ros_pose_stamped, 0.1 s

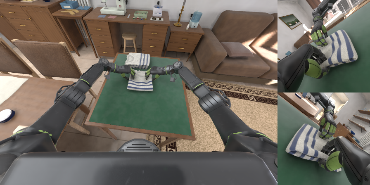R 599 -69 773, 9 38 -92, 21 90 39, 19, tips 15 32 124, 21 66 125, 4 66 125, -13 62 122, -28 64 110. L 604 75 772, 6 -39 -92, -14 91 -39, 18, tips 15 -31 124, 21 -64 125, 4 -65 125, -13 -61 122, -28 -63 110. Base. Head 0 55. Camera 96 23 1311, 57 -2 -82, 0 -100 2
right_pose: {position: {x: 0.5985, y: -0.0694, z: 0.7725}, orientation: {x: 0.115, y: 0.973, z: 0.198, w: 0.024}}
right_gripper: {position: 0.0193}
right_thumb: {thumb_x: 0.0152, thumb_y: 0.0316, thumb_z: 0.1237}
right_index: {index_x: 0.0205, index_y: 0.0661, index_z: 0.1251}
right_middle: {middle_x: 0.0043, middle_y: 0.0656, middle_z: 0.1249}
right_ring: {ring_x: -0.0126, ring_y: 0.0619, ring_z: 0.1220}
right_little: {little_x: -0.0277, little_y: 0.0639, little_z: 0.1096}
left_pose: {position: {x: 0.6042, y: 0.0746, z: 0.7716}, orientation: {x: -0.074, y: 0.977, z: -0.199, w: 0.016}}
left_gripper: {position: 0.0183}
left_thumb: {thumb_x: 0.0154, thumb_y: -0.0313, thumb_z: 0.1239}
left_index: {index_x: 0.0209, index_y: -0.0638, index_z: 0.1248}
left_middle: {middle_x: 0.0038, middle_y: -0.0653, middle_z: 0.1251}
left_ring: {ring_x: -0.0126, ring_y: -0.0612, ring_z: 0.1218}
left_little: {little_x: -0.0276, little_y: -0.0630, little_z: 0.1096}
base: {forward: 0.0000, left: 0.0000, turn_left: 0.000}
head: {pan: -0.001, tilt: 0.960}

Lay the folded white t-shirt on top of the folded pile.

right_pose: {position: {x: 0.5992, y: -0.0665, z: 0.7715}, orientation: {x: 0.114, y: 0.968, z: 0.221, w: 0.028}}
right_gripper: {position: 0.0061}
right_thumb: {thumb_x: 0.0161, thumb_y: 0.0412, thumb_z: 0.1217}
right_index: {index_x: 0.0206, index_y: 0.0604, index_z: 0.1240}
right_middle: {middle_x: 0.0043, middle_y: 0.0627, middle_z: 0.1243}
right_ring: {ring_x: -0.0126, ring_y: 0.0616, ring_z: 0.1219}
right_little: {little_x: -0.0277, little_y: 0.0628, little_z: 0.1097}
left_pose: {position: {x: 0.6048, y: 0.0713, z: 0.7708}, orientation: {x: -0.074, y: 0.972, z: -0.221, w: 0.018}}
left_gripper: {position: 0.0204}
left_thumb: {thumb_x: 0.0153, thumb_y: -0.0288, thumb_z: 0.1240}
left_index: {index_x: 0.0209, index_y: -0.0652, index_z: 0.1248}
left_middle: {middle_x: 0.0038, middle_y: -0.0644, middle_z: 0.1251}
left_ring: {ring_x: -0.0126, ring_y: -0.0654, ring_z: 0.1218}
left_little: {little_x: -0.0279, little_y: -0.0672, little_z: 0.1096}
base: {forward: -0.0002, left: 0.0000, turn_left: 0.000}
head: {pan: -0.004, tilt: 0.960}
